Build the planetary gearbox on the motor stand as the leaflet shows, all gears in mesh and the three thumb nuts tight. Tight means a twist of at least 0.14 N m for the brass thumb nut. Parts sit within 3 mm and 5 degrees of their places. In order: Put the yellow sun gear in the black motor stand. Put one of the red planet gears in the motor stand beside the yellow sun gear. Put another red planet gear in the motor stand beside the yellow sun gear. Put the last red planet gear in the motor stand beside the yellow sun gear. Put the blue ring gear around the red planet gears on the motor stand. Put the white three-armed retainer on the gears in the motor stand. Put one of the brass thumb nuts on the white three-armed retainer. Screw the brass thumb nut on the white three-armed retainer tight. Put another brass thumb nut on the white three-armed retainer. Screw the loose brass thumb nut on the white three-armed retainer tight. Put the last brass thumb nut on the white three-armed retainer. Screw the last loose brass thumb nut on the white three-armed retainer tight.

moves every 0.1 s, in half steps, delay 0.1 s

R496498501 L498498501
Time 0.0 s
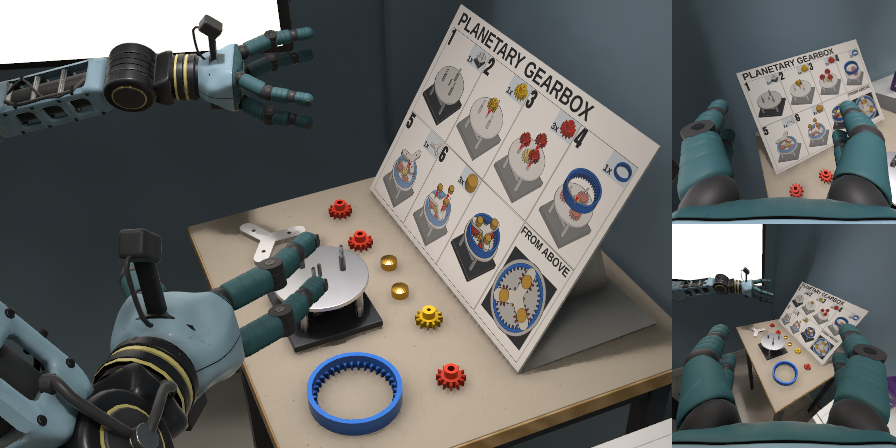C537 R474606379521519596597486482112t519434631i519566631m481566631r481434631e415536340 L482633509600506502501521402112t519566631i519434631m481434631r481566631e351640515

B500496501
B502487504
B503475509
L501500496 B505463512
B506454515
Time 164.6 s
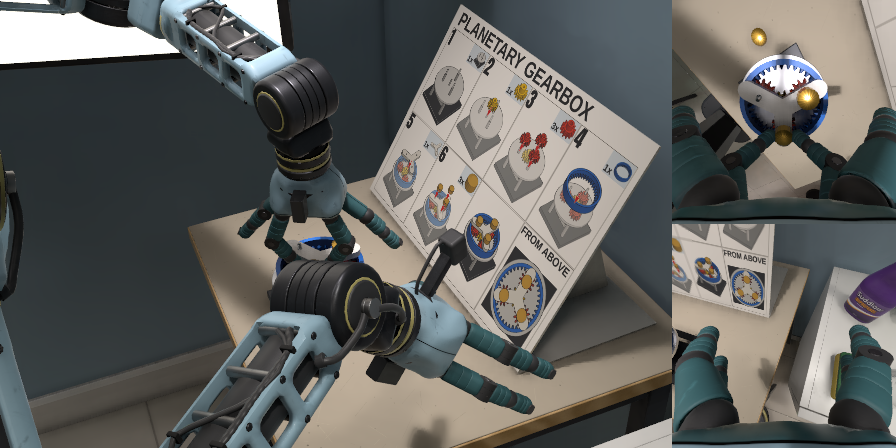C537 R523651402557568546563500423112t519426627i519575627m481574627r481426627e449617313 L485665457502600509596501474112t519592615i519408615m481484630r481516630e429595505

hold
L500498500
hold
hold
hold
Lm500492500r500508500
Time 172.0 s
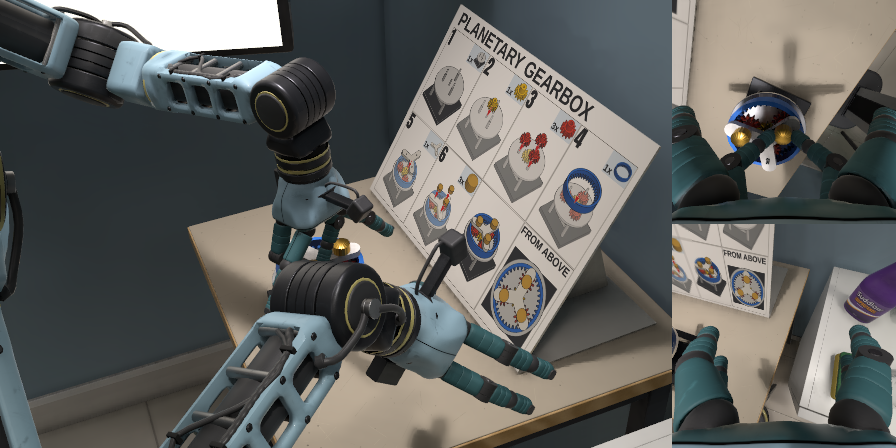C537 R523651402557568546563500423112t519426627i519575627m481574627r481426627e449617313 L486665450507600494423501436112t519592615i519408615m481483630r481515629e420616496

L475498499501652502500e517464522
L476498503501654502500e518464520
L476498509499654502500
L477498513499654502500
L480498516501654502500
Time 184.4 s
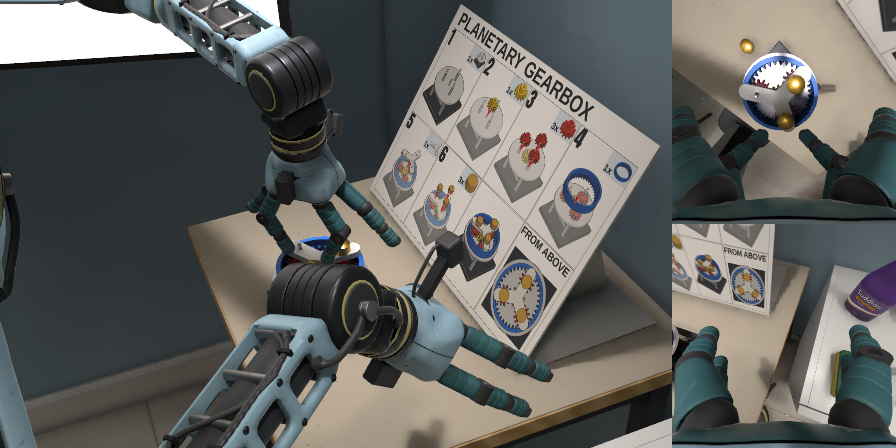C537 R522651400556568546564500423112t519426627i519575627m481574627r481426627e448617311 L483659456503600508590500457112t519592615i519408615m481474631r481525631e428590505

B481490504
hold
hold
hold
hold
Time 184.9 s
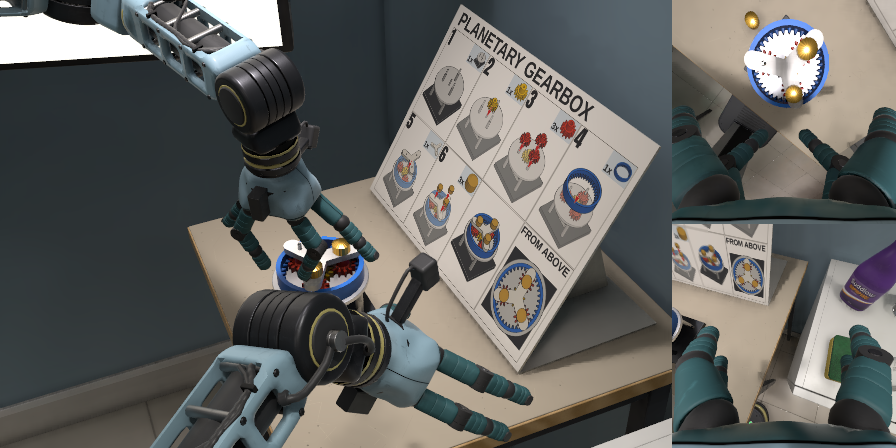C537 R517651395556568547565500424112t519426627i519575627m481574627r481426627e445618305 L478658450503600508591500458112t519592615i519408615m481474631r481525631e421590498

hold
hold
hold
hold
L500500508500498500500t500496503i500505504r500499500
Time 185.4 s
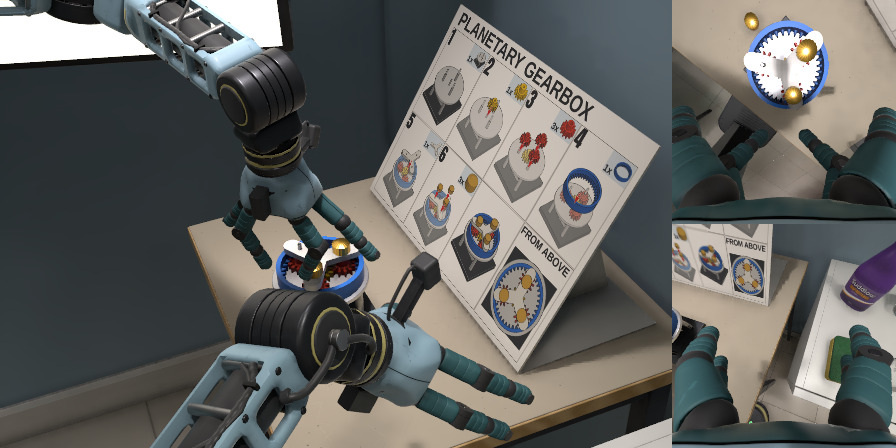C537 R517651394556568547565500424112t519426627i519575627m481574627r481426627e445617305 L478658449504600509591500458112t519592615i519408615m481474631r481525631e422590498

L500490523502492499500t500469515i500538515m500503500r500498500
L501480546504482501500t500463515i500537515
L504468586506466500500
L507464625509450502500t500481503i500519503r500499500
L507476654508436500500t500485501i500515501
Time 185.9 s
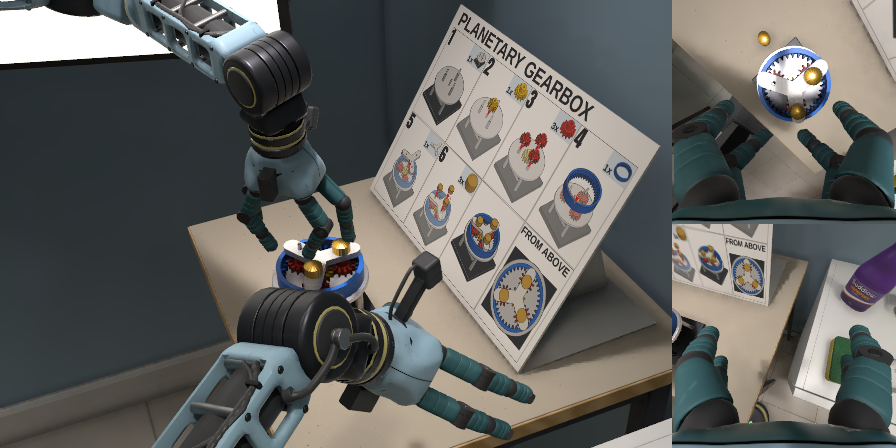C537 R517651394556568547565500424112t519426627i519575627m481574627r481426627e445617305 L479655458502599511595501468097t519556630i519443630m481477630r481524631e420589500

L505496663508428500500t500487500i500513500
L498542644508422498500t500488500i500512500
L489584615506420498500t500488500i500512500
L485616573501428498500t500488500i500512500
L485624535499442496500t500488500i500512500
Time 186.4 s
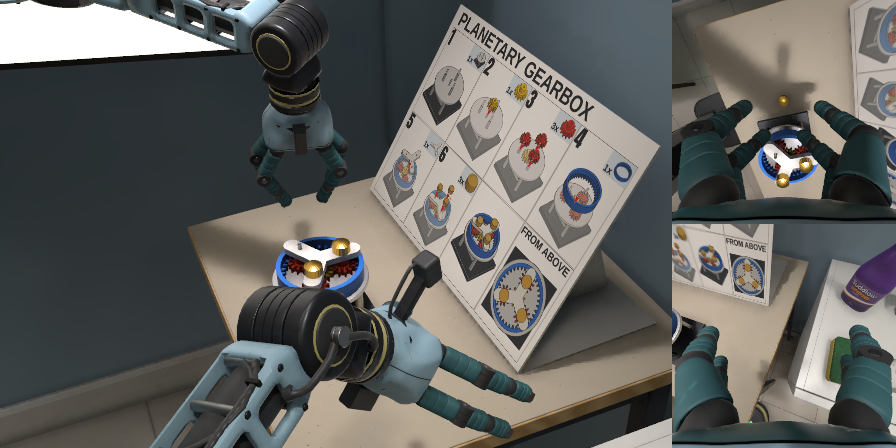C537 R517651395556568547565500424112t519426627i519575627m481574627r481426627e445617305 L480661486495599514598502519059t519537631i519461631m481477630r481523631e413589508

L488604508499460496500t500488500i500512500e500546479
L491576496499476496500t500495500i500511500e503530482
L494542493t500495500i500505500
Lt500499500i500501500r500499500
Lt500496499i500504499m500506499r500494499
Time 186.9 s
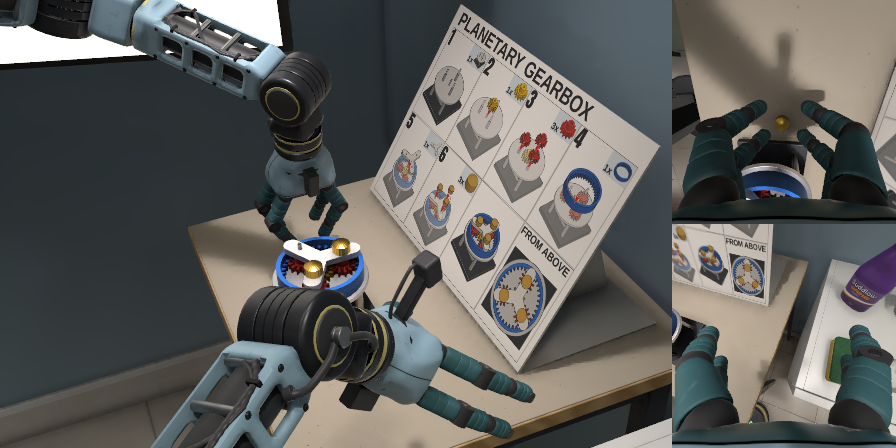C537 R517651395556568547565500424112t519426627i519575627m481574627r481426627e445617305 L478678488494599512591501541033t519524631i519475631m481477630r481523631e412597505

L496502499t500499500i500501500m500499501r500499500
Lt500497499i500506499m500504499r500495499
Lt500501501i500501501m500497501r500503501
hold
hold
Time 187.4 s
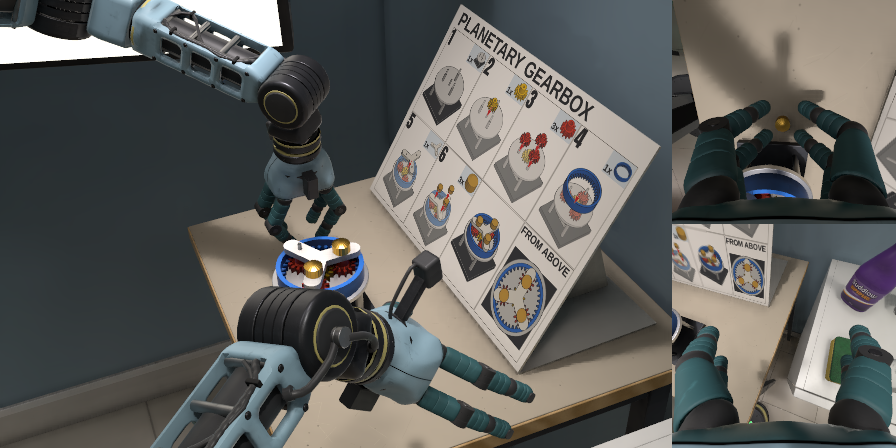C537 R517651395556568547565500424112t519426627i519575627m481574627r481426627e445617305 L478678488494599512591500541028t519522631i519478631m481479631r481520631e412597505

Li500499500m500499500r500502500
hold
L498506499
L497520497
L497532497
L497538497
L497534497
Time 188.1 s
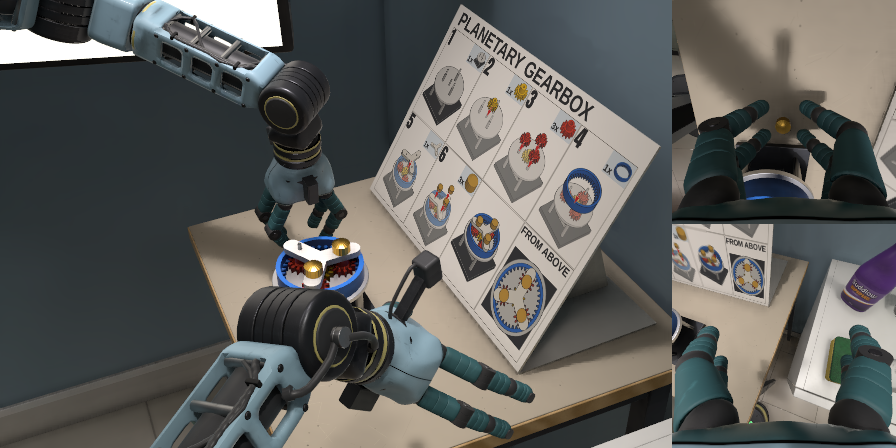C537 R517651395556568547565500424112t519426627i519575627m481574627r481426627e445617305 L478681488494599512591501541030t519524631i519477631m481477631r481523631e412599504

L499528496
L498520499
L498512499
L498506501
hold
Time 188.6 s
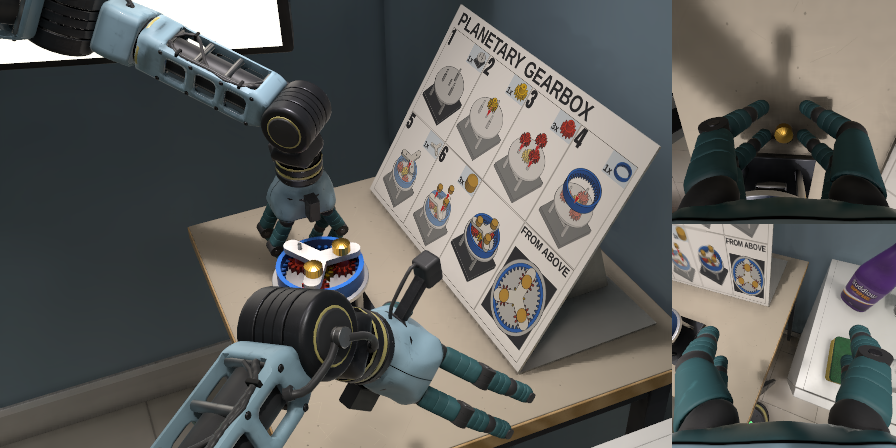C537 R517651395556568547565500424112t519426627i519575627m481574627r481426627e445617305 L478686487494599512591501541030t519524631i519477631m481477631r481523631e413601501

hold
L498500499
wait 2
L498500501
Lt500494500i500505500m500505500r500494500
Lm500510500r500490500
Lt500494500i500505500m500504500r500495500
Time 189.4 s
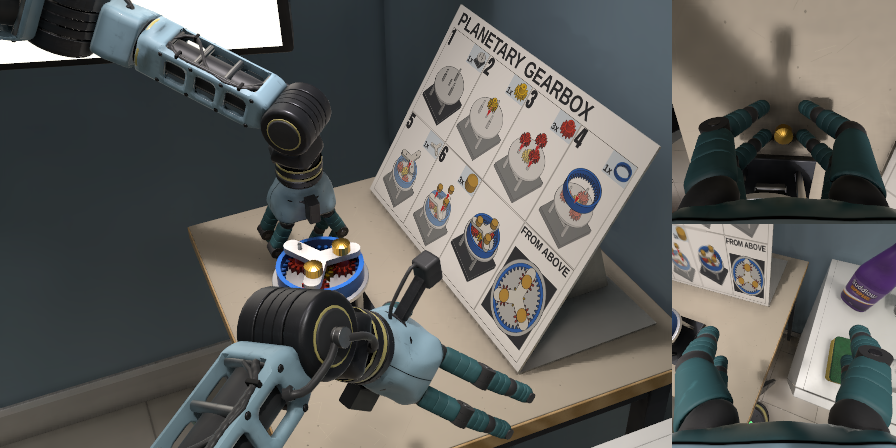C537 R517651395556568547565500424112t519426627i519575627m481574627r481426627e445617305 L478687487494599512591500541026t519521632i519479631m481479631r481522631e413601501

Lt500494500i500505500m500505500r500495500
Li500505500m500499500r500499500
Lt500497499i500503499m500504499r500496499
Lt500494497i500510496m500512496r500488496
Lt500490495i500516492m500519492r500480492
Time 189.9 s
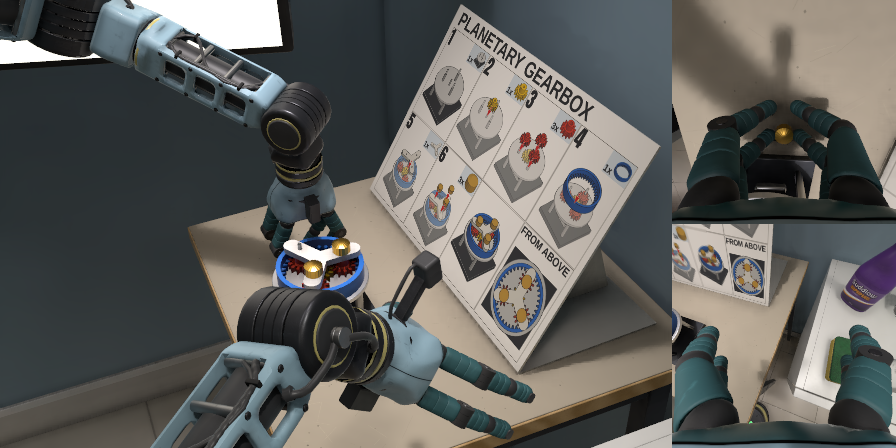C537 R517651395556568547565500424112t519426627i519575627m481574627r481426627e445617305 L478687487494599512591500541012t519514631i519485631m481483631r481518631e413601501

Li500515493m500519492r500480492
Lr500481492
Li500505498m500517493r500482493
L498494501t500498499i500504498m500516493r500483493
L498488501
L498476501i500503498r500484493
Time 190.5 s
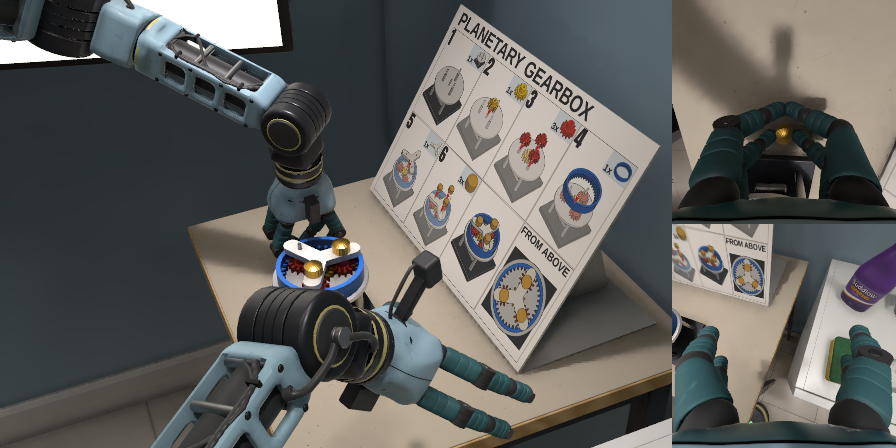C537 R517651395556568547565500424112t519426627i519575627m481574627r481426627e445617305 L478687487494599512591500541000t519507628i519495627m481485631r481516631e413601501

L498466501t500498499i500503499m500515494
L498458501
L498456501
L498466499i500504498
hold
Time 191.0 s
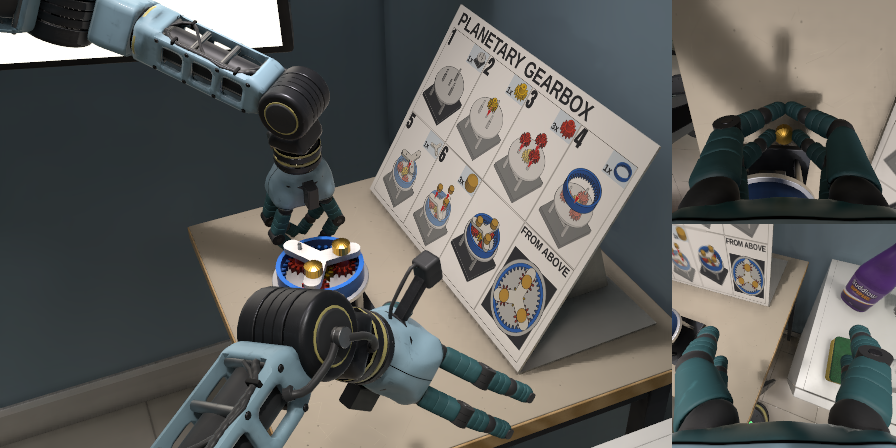C537 R517651395556568547565500424112t519426627i519575627m481574627r481426627e445617305 L478681488494599512591500541000t519507628i519494627m481485631r481516631e412599504

hold
hold
hold
Lt500514503i500492504
Lt500521504i500487504
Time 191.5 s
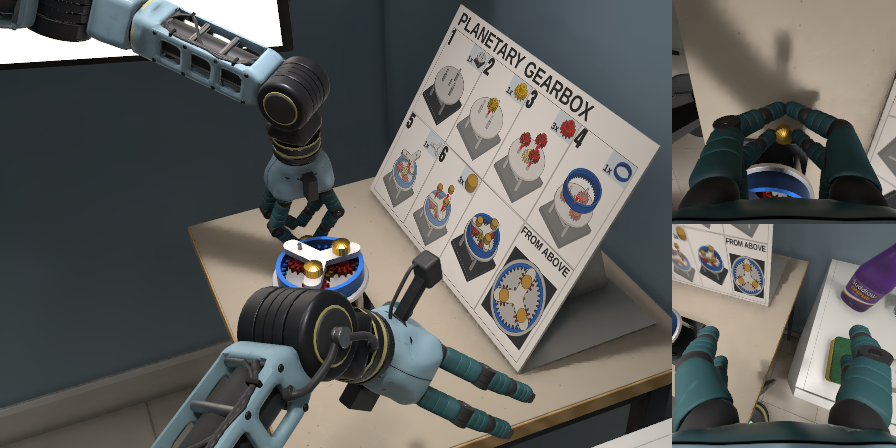C537 R517651395556568547565500424112t519426627i519575627m481574627r481426627e445617305 L478678487494599512591500541000t519508628i519495627m481485631r481516631e412598504

Lt500527506i500486505
Lt500527503i500485504
Lt500528500i500485503
Lt500528496i500485502
Lt500528493i500484501
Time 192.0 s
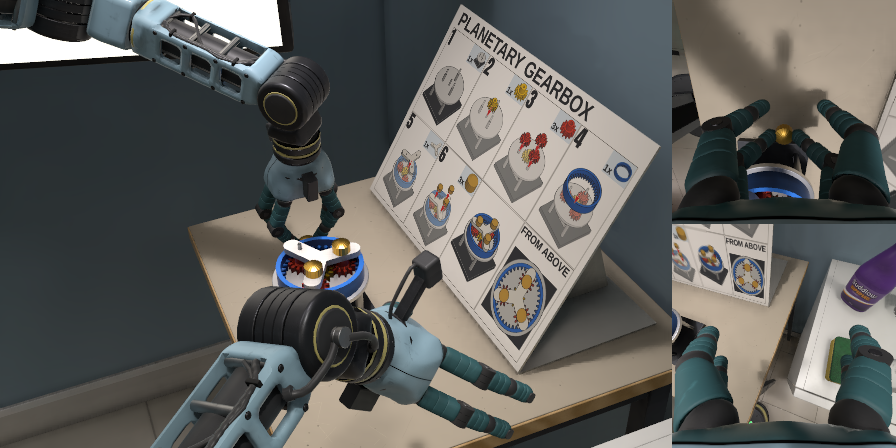C537 R517651395556568547565500424112t519426627i519575627m481574627r481426627e445617305 L478678487494599512591500541056t519548633i519475633m481485631r481516631e412598504

Lt500527490i500484500
Lt500521491i500484499
Lt500515493i500484499
Lt500511495i500484498
Lt500509495i500484497
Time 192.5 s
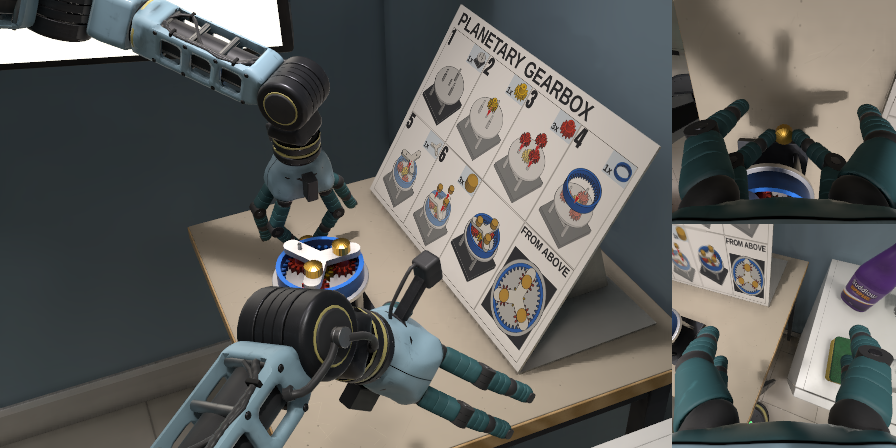C537 R517651395556568547565500424112t519426627i519575627m481574627r481426627e445617305 L478678487494599512591500541112t519582622i519453633m481485631r481516631e412598504

hold
hold
Lt500504497i500498501
Li500492498
Li500486494
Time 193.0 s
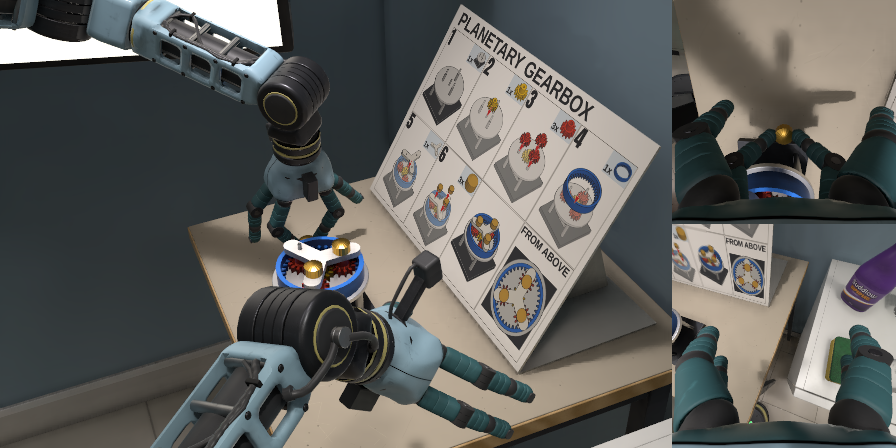C537 R517651395556568547565500424112t519426627i519575627m481574627r481426627e445617305 L478678487494599512591500541112t519592616i519439631m481485631r481516631e412598504

Li500485494
Li500487494
Li500491496
Li500493496
Li500494497
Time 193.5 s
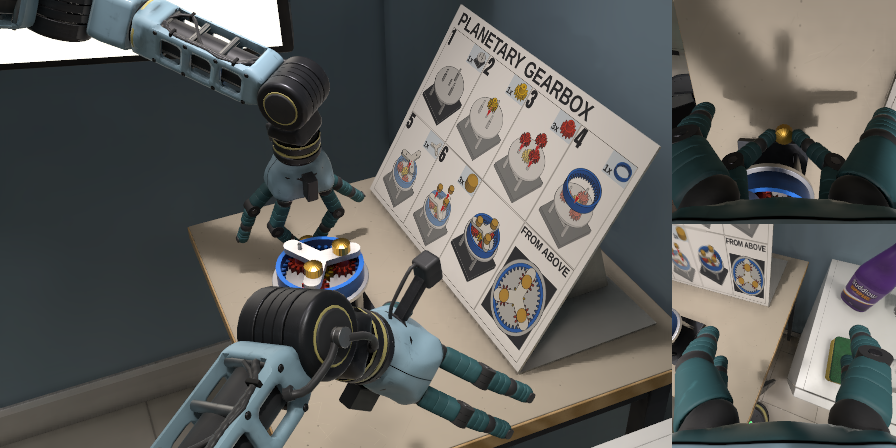C537 R517651395556568547565500424112t519426627i519575627m481574627r481426627e445617305 L478678487494599512591500541112t519592615i519422624m481485631r481516631e412598504

Li500495498
hold
hold
L493490504498482499500
L490478507493462498500
L484462509489430497500
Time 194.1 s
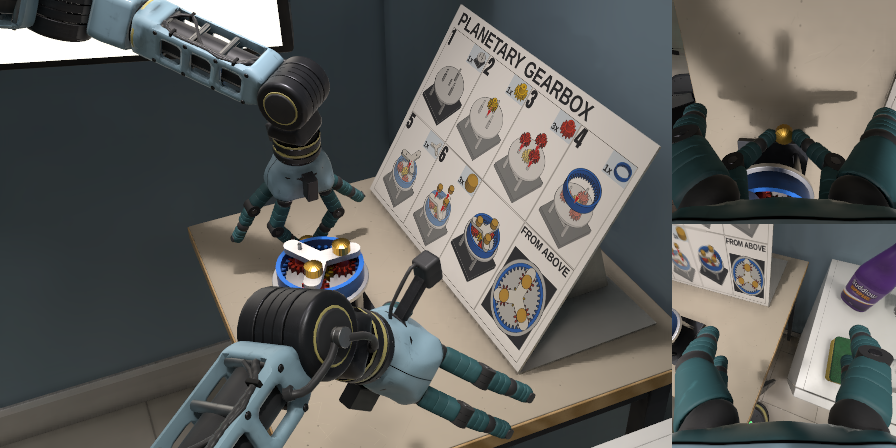C537 R517651395556568547565500424112t519426627i519575627m481574627r481426627e445617305 L478678487494599512591500542112t519592615i519417621m481485631r481516631e412598505

L479450508487406498500e474490526
L480444504487386498500e475484528
L485442498490378501500e477490521
L491446490490374503500e485492515
L495450483493372506500
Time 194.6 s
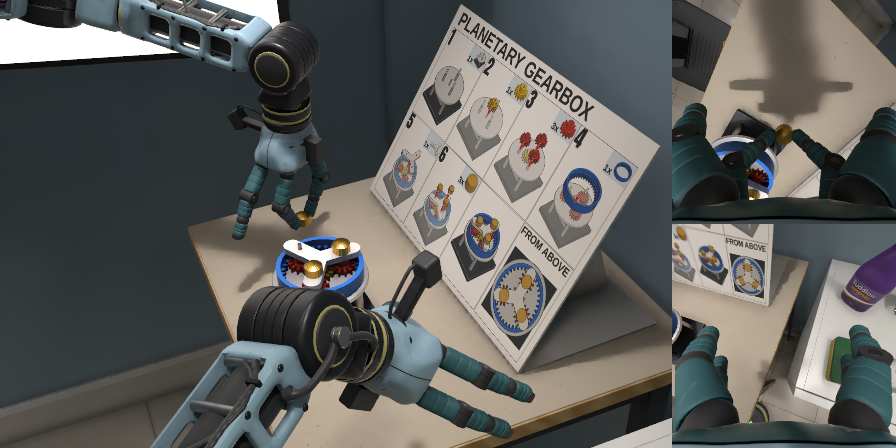C537 R517651395556568547565500424112t519426627i519575627m481574627r481426627e445617305 L475669488493600500549504587112t519592615i519417621m481485631r481516631e407596510

L498456478496372507500
L501460475498374509500
L504464472500376508500
L508466469502376508500
L509470466504376507500e509500493
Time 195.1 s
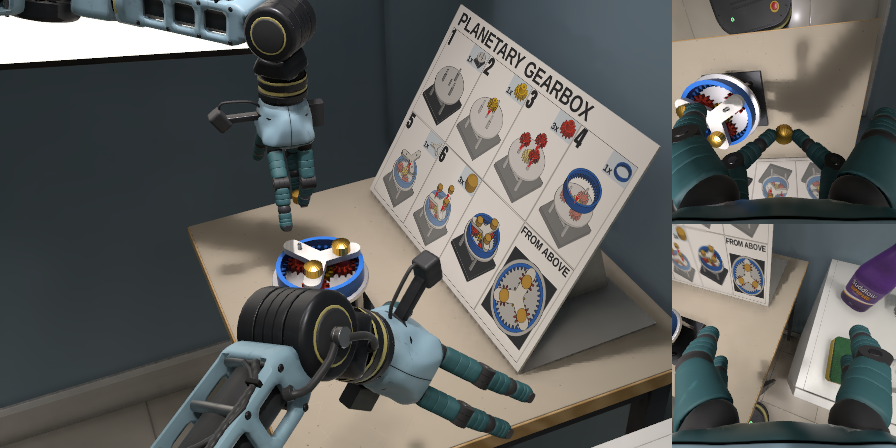C537 R517651395556568547565500424112t519426627i519575627m481574627r481426627e445617305 L475660484493599491464506593112t519592615i519417621m481485631r481516631e405596511

L509474466504374507500e510500493
L511478466504374505500e510502493
L511480466504374505500e510506491
L513486465505374503500
L513490465505374503500
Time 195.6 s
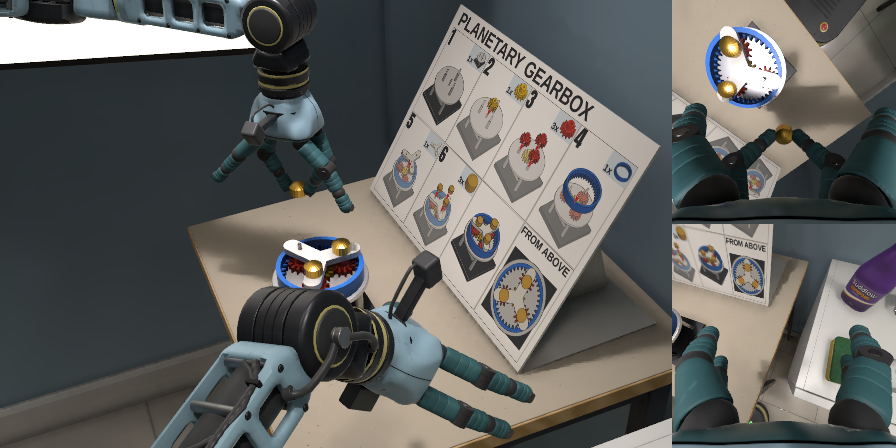C537 R517651395556568547565500424112t519426627i519575627m481574627r481426627e445618305 L477655478497599490406501533112t519592615i519417621m481485631r481516631e407596509

L512498463502372499500
L512504463501372498500
L512512463499372496500
L512518463499376496500e507524479
L513522465496384495500
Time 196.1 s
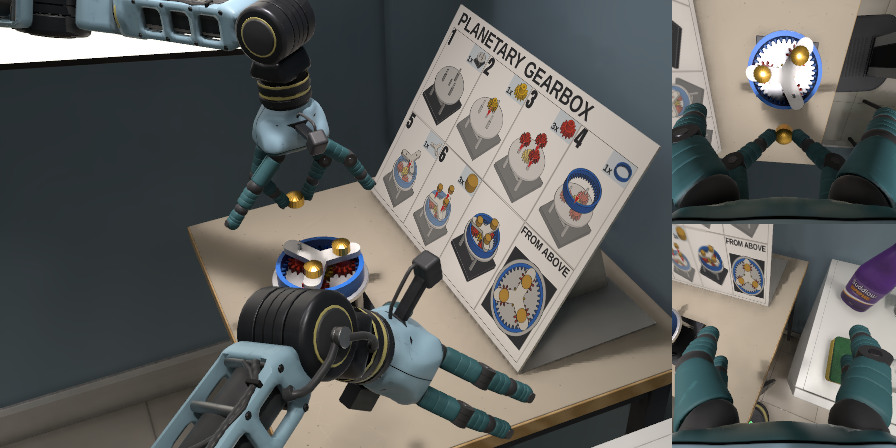C537 R517651395556568547565500424112t519426627i519575627m481574627r481426627e445618305 L480655471505600493414500448112t519592615i519417621m481485631r481516631e408600506

L510524470496398493500
L508522477496422493500
L504516484496446495500
L502508491497468497500
hold
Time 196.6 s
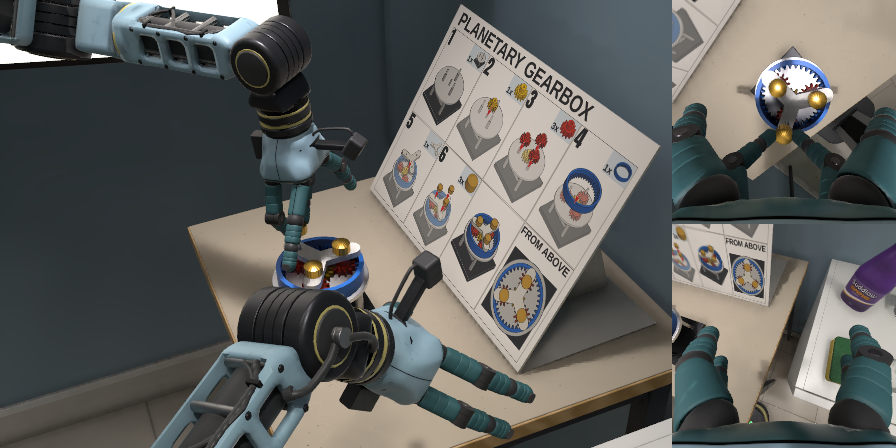C537 R517651395556568547565500424112t519426627i519575627m481574627r481426627e445617305 L483659465512599496464501407112t519592615i519417621m481485631r481516631e409605503

L498500499
L498500499500500500500
hold
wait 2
L496506501
L494514502501500498500
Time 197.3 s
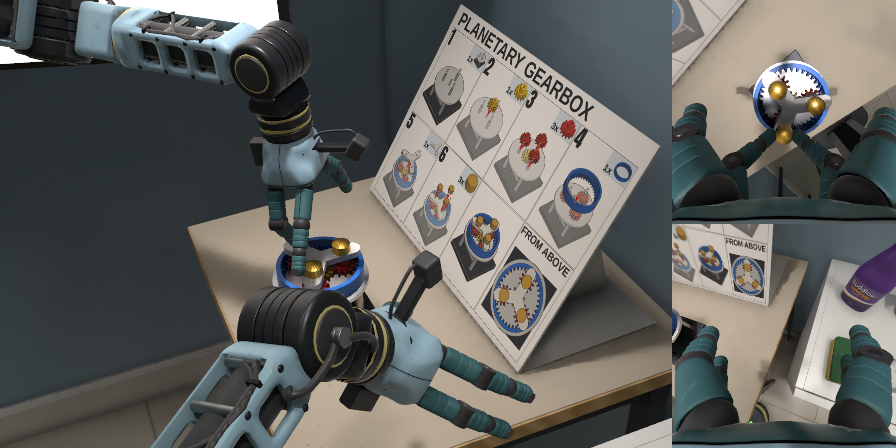C537 R517651395556568547565500424112t519426627i519575627m481574627r481426627e445617305 L483660464513599496470500404112t519592615i519417621m481485631r481516631e409606502

L494516502
L494512502
L496508501
L498506501
L498506501
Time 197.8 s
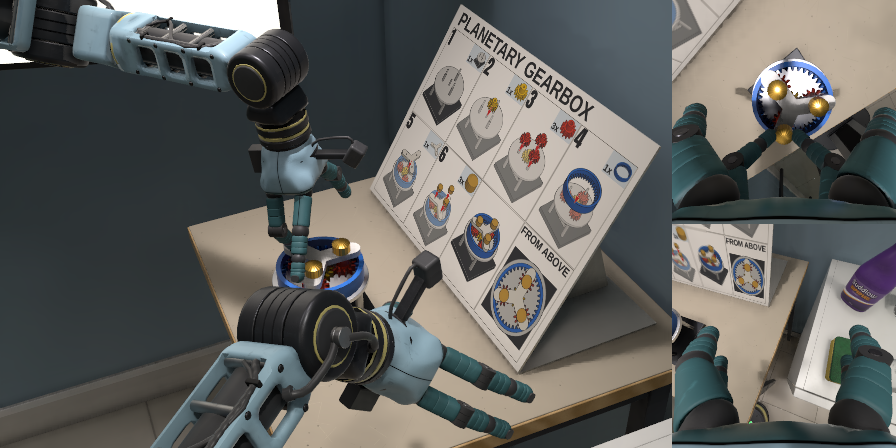C537 R517651395556568547565500424112t519426627i519575627m481574627r481426627e445617305 L482663464514599497470501404112t519592615i519417621m481485631r481516631e408607502

L498506501
L496506501
L496506501
hold
L496504501
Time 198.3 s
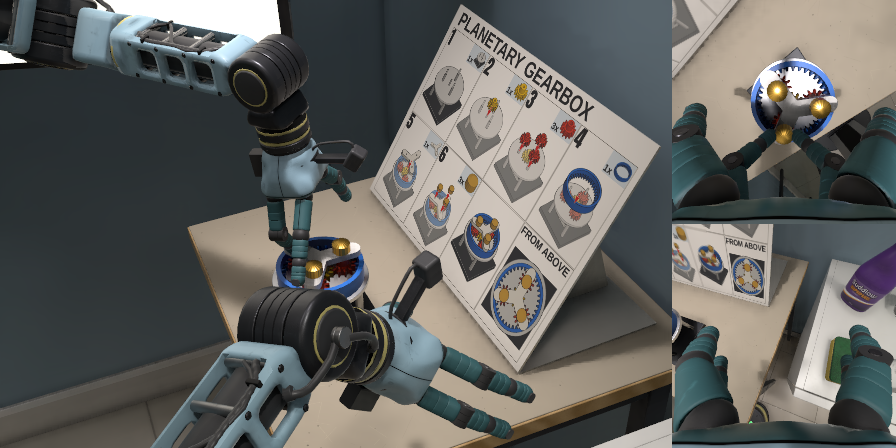C537 R517651395556568547565500424112t519426627i519575627m481574627r481426627e445617305 L483664464514599497470501404112t519592615i519417621m481485631r481516631e408607502

hold
hold
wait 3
L495502497500530500500
L491502492498564501500
L488502489498604501500e507482509
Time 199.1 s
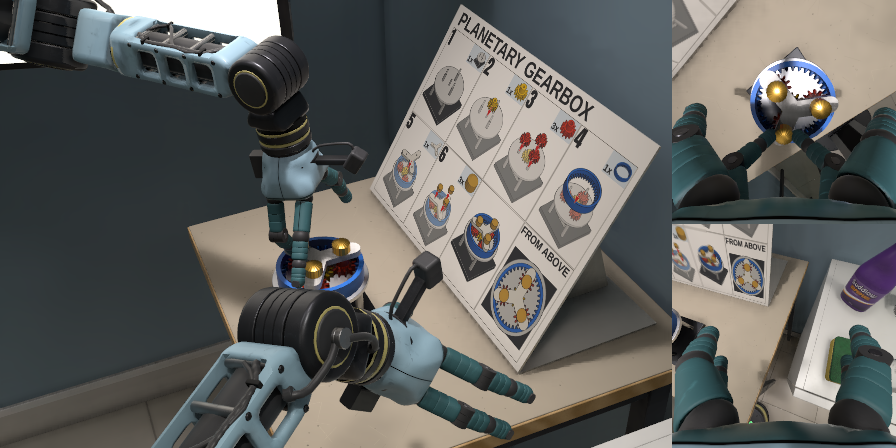C537 R517651395556568547565500424112t519426627i519575627m481574627r481426627e445617305 L483664464514599497468501405112t519592615i519417621m481484631r481516630e408607502

L486502487498630501500e511476509
L482502488500646500500
L479500491500652500500
L478502496500654500500
L477502500498654501500
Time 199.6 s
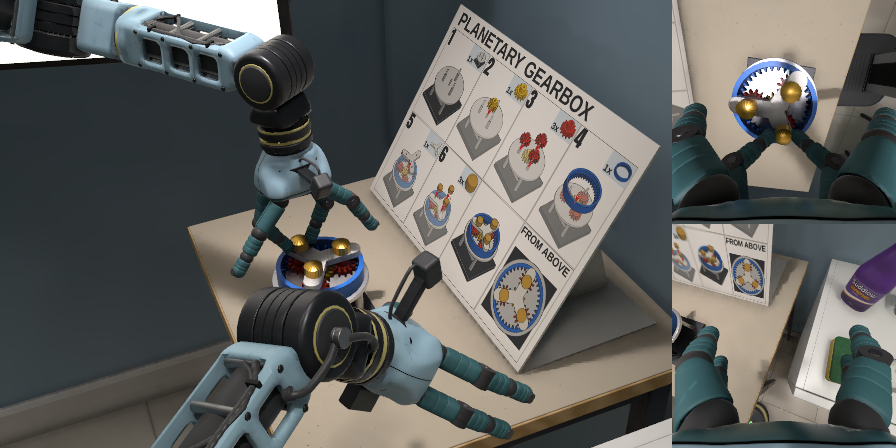C537 R517651395556568547565500424112t519426627i519575627m481574627r481426627e445617305 L480664462506599488408501461112t519592615i519417621m481484631r481515630e410603503

L476500505498654501500
L477502509498656501500
L480500512501656502500e523476493
L484500515501656502500e523474493
L487500518501654502500e523474493
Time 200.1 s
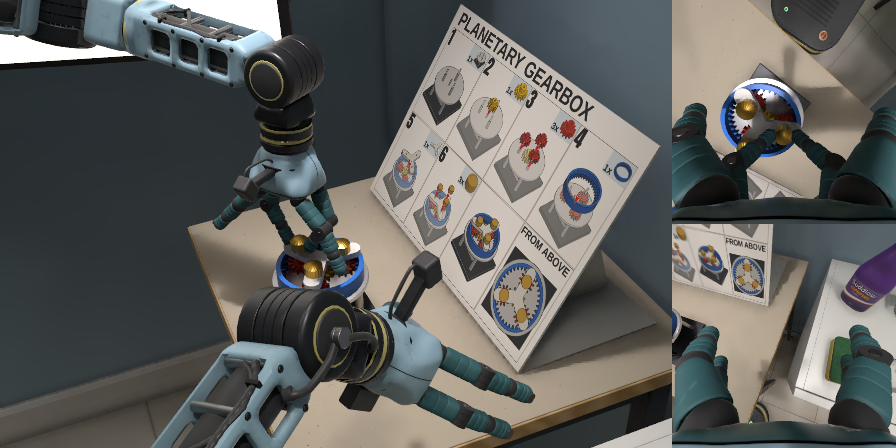C537 R517651395556568547565500424112t519426627i519575627m481574627r481426627e445617305 L476664462492599489421501561112t519592615i519417621m481484631r481516630e412600503

L491500519501654502500e519474495
L495500520500654500500
L500502521500654500500
L504502520500654500500
L507500517502654499500
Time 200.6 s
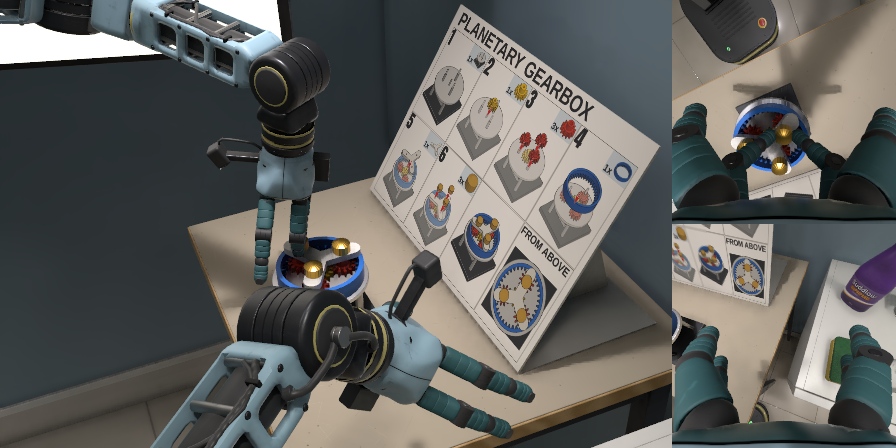C537 R517651395556568547565500424112t519426627i519575627m481574627r481426627e445617305 L475665466487599501516501599112t519592615i519417621m481484631r481516630e416595502

L513500515502656499500
L514500513502656499500e507476504
L517500508502656499500e507474504
L518502503502652499500
L516500499502638499500
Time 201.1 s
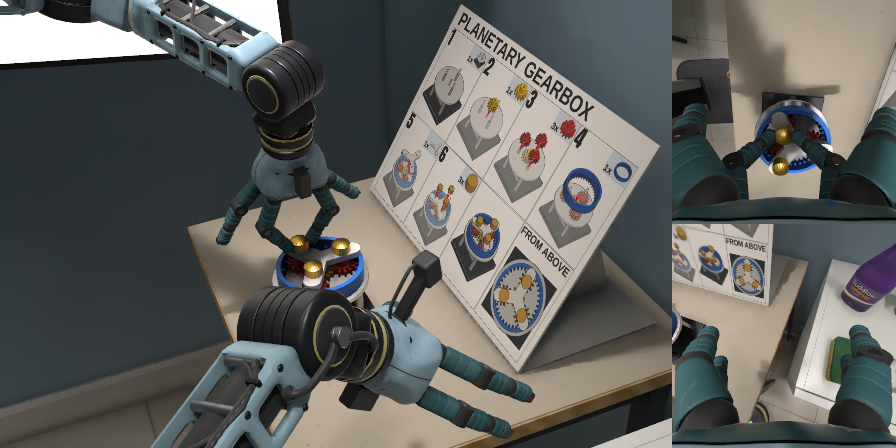C537 R517651395556568547565500424112t519426627i519575627m481574627r481426627e445618305 L477665469495599513594500534112t519592615i519417621m481485630r481516630e417591503

L514500498500616500500
L508500498500578500500
hold
hold
hold
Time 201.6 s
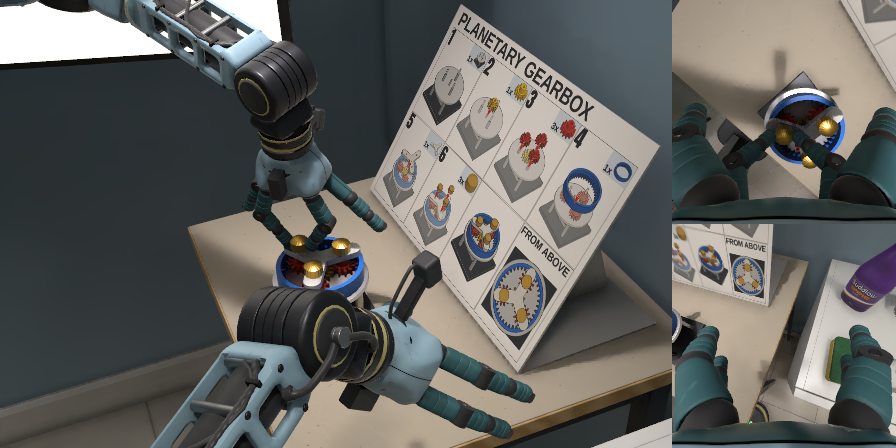C537 R517651395556568547565500424112t519426627i519575627m481574627r481426627e445617305 L480665469505599513593501462112t519592615i519417621m481485630r481516630e417588504

hold
hold
Li500494496m500492500r500509500
Lm500493499r500507499
Li500494496m500494498
Li500495496m500492499r500509499
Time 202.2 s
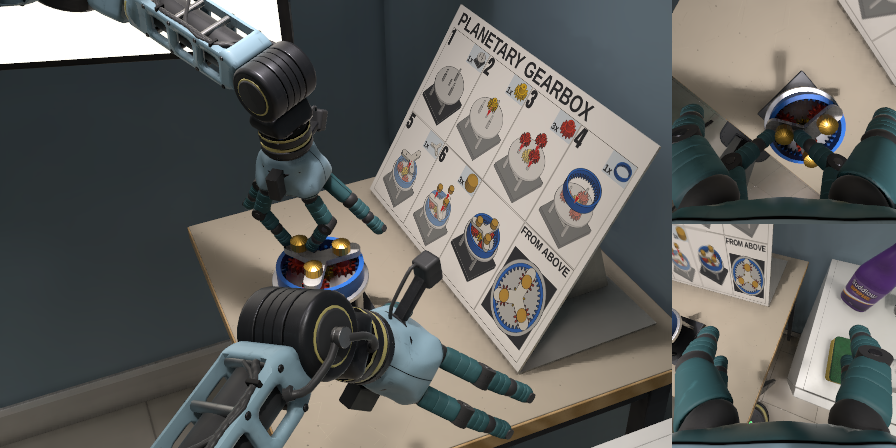C537 R517651395556568547565500424112t519426627i519575627m481574627r481426627e445617305 L480665469505599513592501461112t519592615i519413619m481481630r481520630e417588504

Lm500494501r500505501
Lm500496502r500503501
Lm500499502r500500502
Lr500499501
hold
Lr500498500
hold
